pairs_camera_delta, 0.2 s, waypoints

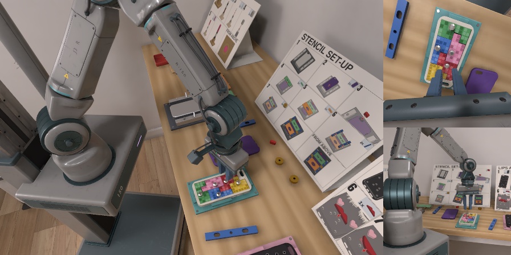R 96 126 651, 11 68 72, -61 -53 59, 18. Camera 644, -11 -68 -73

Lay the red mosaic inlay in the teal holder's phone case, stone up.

position x=-5 y=-30 z=-31 rotation rx=+0.3 ry=-0.1 rz=+0.1 grip=+34
